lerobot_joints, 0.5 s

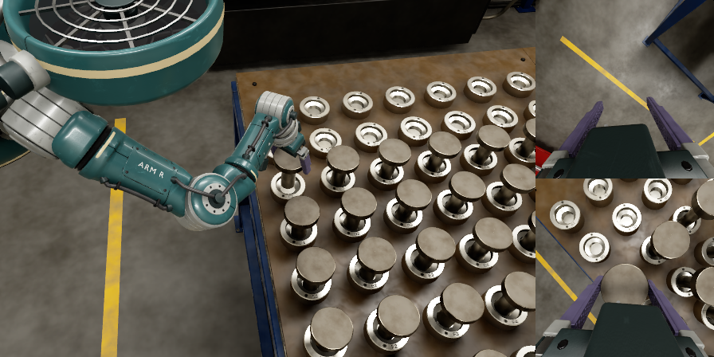R joints 22 48 -19 89 46 -77 14, 401 -346 125, 33 -1 -94, -3 -100 0, 76. L joints 47 38 -46 66 55 -88 15, 396 296 108, 0 0 -100, 0 -100 0, 80. Torso joints 739. Camera -147 -652 895, 49 33 -80, 58 -81 3
{"right_j1.pos": 21.7, "right_j2.pos": 47.6, "right_j3.pos": -19.0, "right_j4.pos": 88.5, "right_j5.pos": 46.4, "right_j6.pos": -77.3, "right_j7.pos": 13.7, "right_grip.pos": 96, "left_j1.pos": 47.4, "left_j2.pos": 38.4, "left_j3.pos": -46.3, "left_j4.pos": 65.9, "left_j5.pos": 55.4, "left_j6.pos": -88.2, "left_j7.pos": 15.3, "left_grip.pos": 100, "t1.pos": 738.9}

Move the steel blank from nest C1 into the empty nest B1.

{"right_j1.pos": 22.1, "right_j2.pos": 48.5, "right_j3.pos": -18.4, "right_j4.pos": 90.1, "right_j5.pos": 47.0, "right_j6.pos": -78.7, "right_j7.pos": 14.3, "right_grip.pos": 77, "left_j1.pos": 47.5, "left_j2.pos": 38.1, "left_j3.pos": -46.4, "left_j4.pos": 65.5, "left_j5.pos": 55.3, "left_j6.pos": -88.1, "left_j7.pos": 15.2, "left_grip.pos": 100, "t1.pos": 739.4}
